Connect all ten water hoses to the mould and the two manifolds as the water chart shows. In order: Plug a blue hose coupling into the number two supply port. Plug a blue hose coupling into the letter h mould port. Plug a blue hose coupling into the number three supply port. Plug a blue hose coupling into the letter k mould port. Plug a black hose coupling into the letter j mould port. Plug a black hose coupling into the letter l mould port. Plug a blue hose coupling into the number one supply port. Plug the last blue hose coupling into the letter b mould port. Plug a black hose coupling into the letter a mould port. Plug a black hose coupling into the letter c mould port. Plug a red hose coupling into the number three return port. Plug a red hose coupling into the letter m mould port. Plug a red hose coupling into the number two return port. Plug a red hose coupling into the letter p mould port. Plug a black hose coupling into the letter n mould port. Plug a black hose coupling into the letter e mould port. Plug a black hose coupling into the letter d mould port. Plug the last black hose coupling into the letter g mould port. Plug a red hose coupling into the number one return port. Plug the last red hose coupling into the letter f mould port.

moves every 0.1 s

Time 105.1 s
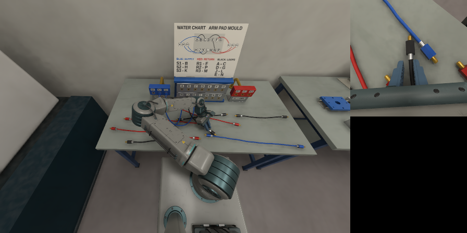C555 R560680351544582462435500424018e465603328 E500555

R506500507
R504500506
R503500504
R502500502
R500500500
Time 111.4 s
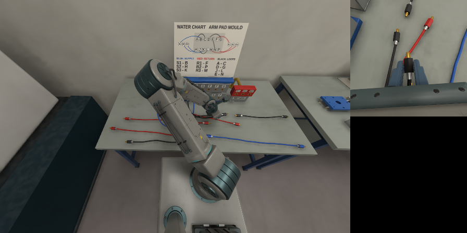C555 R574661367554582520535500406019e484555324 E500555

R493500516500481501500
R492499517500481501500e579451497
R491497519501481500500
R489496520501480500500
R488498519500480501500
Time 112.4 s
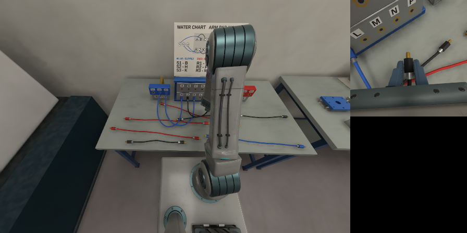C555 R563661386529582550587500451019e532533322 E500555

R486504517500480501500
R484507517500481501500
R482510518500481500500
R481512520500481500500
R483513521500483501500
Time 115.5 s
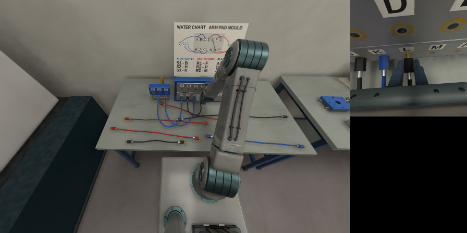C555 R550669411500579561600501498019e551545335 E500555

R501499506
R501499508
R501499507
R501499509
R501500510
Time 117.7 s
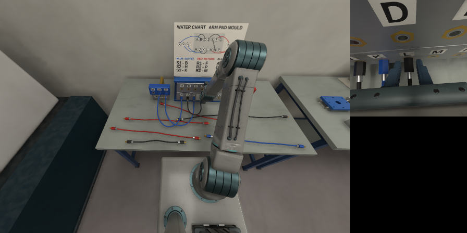C555 R550669413501579561600501498030e551545335 E500555

hold
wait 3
R500492495500500500504
R499483489
R499473479
R500470471
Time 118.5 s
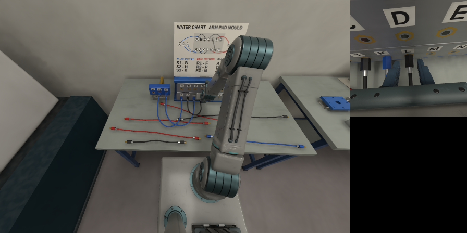C555 R550663408501579561600501498034e550540330 E500555

R503472465499495500500
R506478462499489500500
R509484464498485500500
R509489468497483500500
R508493471498482500500
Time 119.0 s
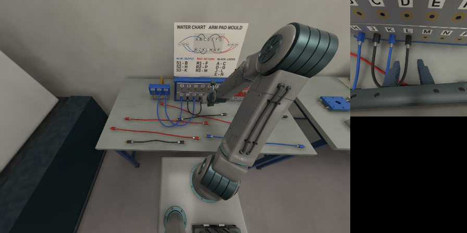C555 R553652390490581558599500517034e564530311 E500555

R509496472498482500500
R508498472499481500500
R507499472499481500500
R507500472500481501500
R507500473500482501500
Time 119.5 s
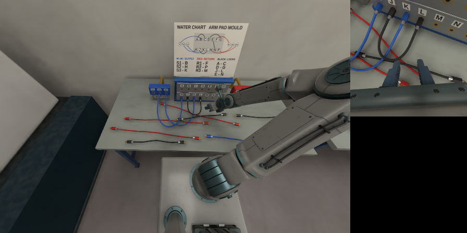C555 R557651375472582550588500548034e592536292 E500555

R507501473500482500500e557540457
R506503474500482500500
R506505475501482501500
R505506475500481501500
R504507474500481500500
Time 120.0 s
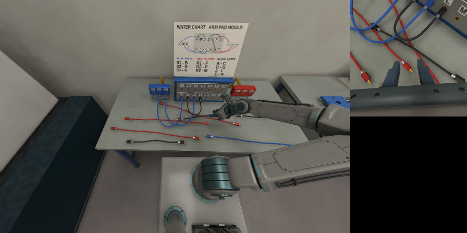C555 R560652361457582539567500574034e617558271 E500555

R503509474500482500500
R502510473500482500500
R501510473499482500500
R500511473499482500500
R499514472500482500500
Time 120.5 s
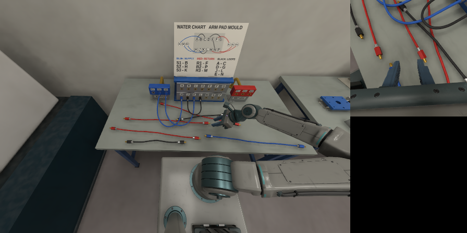C555 R561657347447582523540500592034e626575261 E500555

R499519473500483500500
R499523476500485500500
R498521482499489500500
R498515487499492500500
R500508493
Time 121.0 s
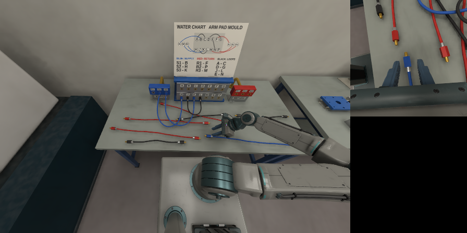C555 R560667336443582509517500599034e629584258 E500555

R500503498
R500501500500500500500
hold
R500500500500500500503
R498503501500499500500
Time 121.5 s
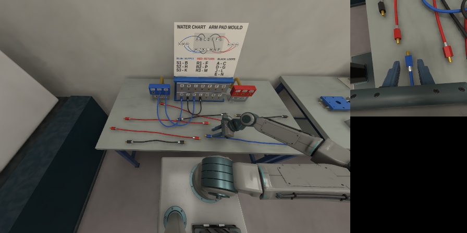C555 R560668336443582509515500599037e629585258 E500555

R495508501500497500500
R493514501500496500496
R492518501500496500500
R493519501e504513512
R495518501
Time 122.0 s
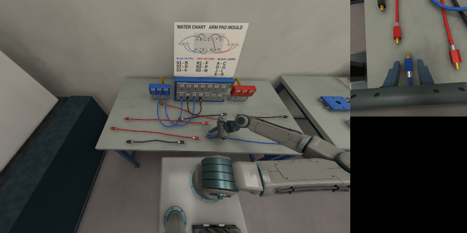C555 R557676336443582505510501599033e631590264 E500555

R497514500
R498510500
R499505500
hold
hold
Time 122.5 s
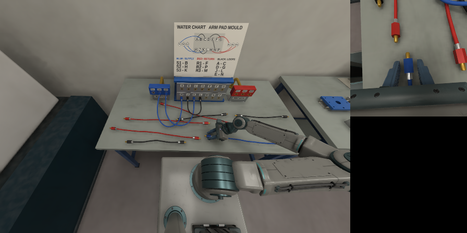C555 R556680336443582505510500599033e631592266 E500555

R500499500500500500467
hold
R500500500
hold
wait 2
R497491501
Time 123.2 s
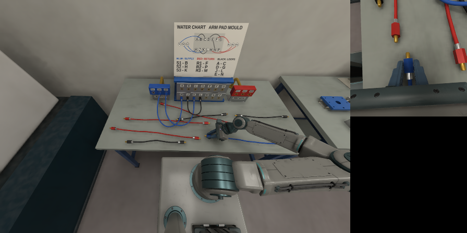C555 R556680336443582505510501599019e631592266 E500555

R494480503500501500500
R490468506
R486460508500502500500e494478502
R480459512500502500500
R475462515500503500500
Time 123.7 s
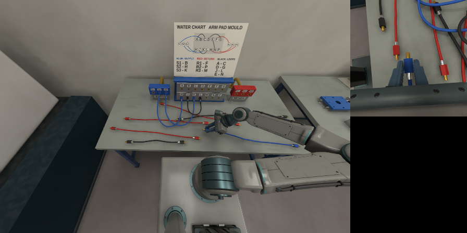C555 R549662341443582507513500599019e628582268 E500555

R471465518500503501500
R469466519500503501500
R467469521
R466473522500503500500
R464475523500503500500e483479533
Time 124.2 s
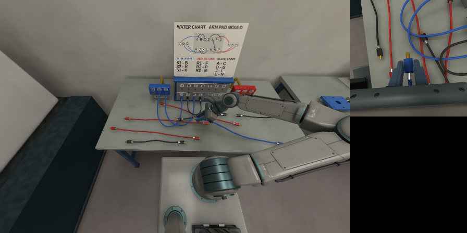C555 R532646351444582510519501598019e621568283 E500555

R463476523501504500500
R462480525501504501500
R462483525500504501500
R461488525500505500500
R460492526500506500500
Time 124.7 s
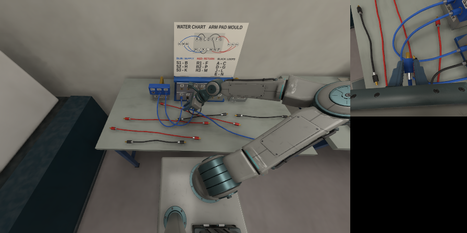C555 R512637364445582514526501597019e608557301 E500555

R459496526500507500500
R459500526501508500500
R458503526501509500500
R457504526500510500500
R458505526500511500500
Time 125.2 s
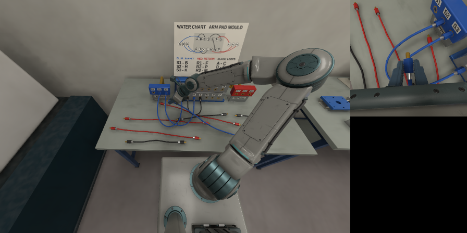C555 R490638378447582522541501591019e584546318 E500555

R459506526501511500500
R460507526501513499500
R461508526500514499500
R463508525500516500500
R467509523500518500500e429490502
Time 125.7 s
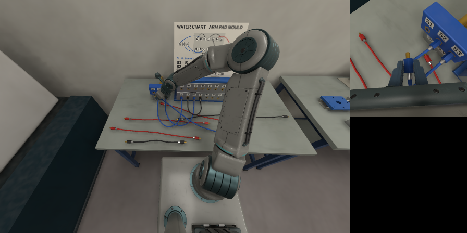C555 R469642391454582535562501579019e550538327 E500555

R475509520501519499500
R483509516501519499500
R490509512500520499500
R494509510500520500500
R496509509500520499500
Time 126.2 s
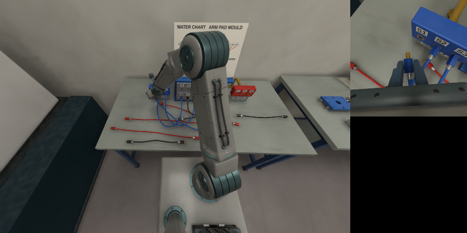C555 R461647398468582548584501553019e517535321 E500555

R497508508501520499500
R499509506500520499500
R499510506500520499500
R500512507500520499500
R498513507501520499500
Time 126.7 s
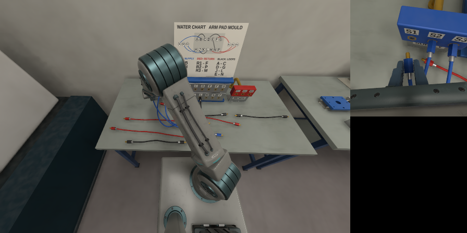C555 R459652402487582556598501521019e493540313 E500555

R498515507501518499500
R498515507500515500500
R500514506500512500500
R500511505500509500500
R500507502
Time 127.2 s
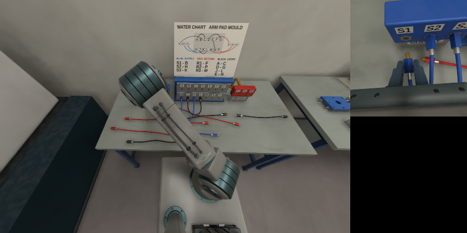C555 R458659405501582558600501498019e479549311 E500555

hold
R501500500
hold
hold
R500499502
R500497504
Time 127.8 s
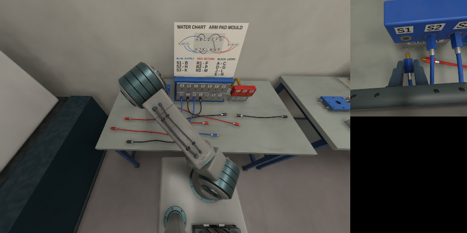C555 R458659405501582558600501498019e479550312 E500555

R500497505500501500500
R500497505
R500497504
R500497505
R500498505
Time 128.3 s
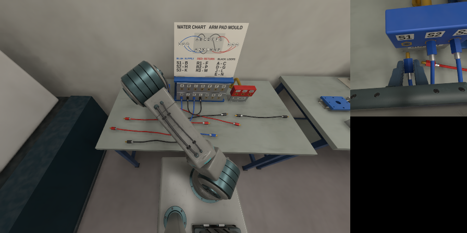C555 R458657408501582558600500497019e480550313 E500555

R500500506
R500500506
R500499506
R501499504
R500500503
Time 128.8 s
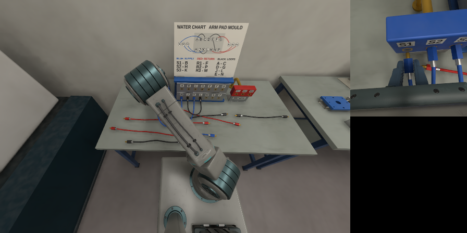C555 R458657411501582558600500497019e481551315 E500555

R500500504
R500499504
R500499504
R500499504
R500500505
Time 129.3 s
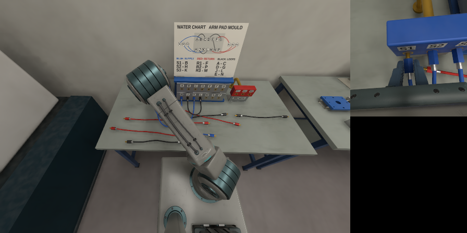C555 R457657413501582558600500497019e481552317 E500555

R500500505
R500500505
R499500506
R499500507
R499500507
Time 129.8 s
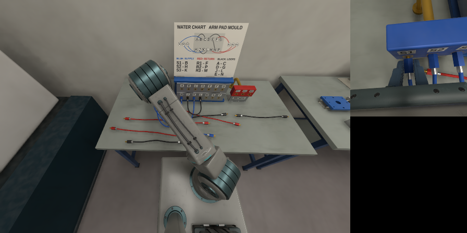C555 R457657415502582557600500497019e482553319 E500555

R500500508
R500500509
R500500511
R500500512
hold
